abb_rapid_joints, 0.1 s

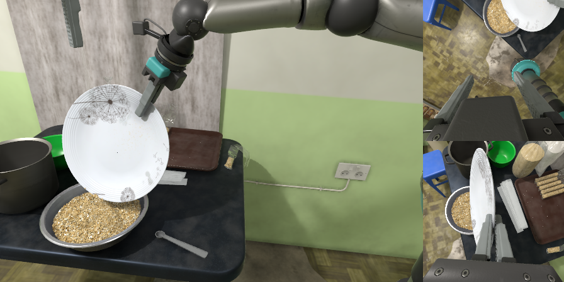R joints 103 -16 -113 45 98 -54 -139, 570 186 289, 49 22 -85, 39 -92 -2, 6. L joints -26 131 32 71 125 -100 5, 395 390 468, 0 0 -100, 0 -100 0, 80. Torso joints 243. Camera 52 430 510, 67 -58 -47, -64 -77 5
T_ROB_R: MoveAbsJ [102.5,-16.2,-113.5,44.6,98.0,-53.9,-138.9], vmax, fine, tool0;
T_ROB_R: g_MoveTo 5.6;
T_ROB_L: MoveAbsJ [-26.4,131.3,31.5,71.0,125.2,-99.6,4.8], vmax, fine, tool0;
T_ROB_L: g_MoveTo 80.0;
Set_torso [242.6];

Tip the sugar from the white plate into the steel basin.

T_ROB_R: MoveAbsJ [102.8,-11.5,-113.8,50.4,97.5,-51.5,-132.9], vmax, fine, tool0;
T_ROB_R: g_MoveTo 0.3;
T_ROB_L: MoveAbsJ [-26.4,130.6,31.3,72.4,124.8,-98.7,5.4], vmax, fine, tool0;
Set_torso [250.4];
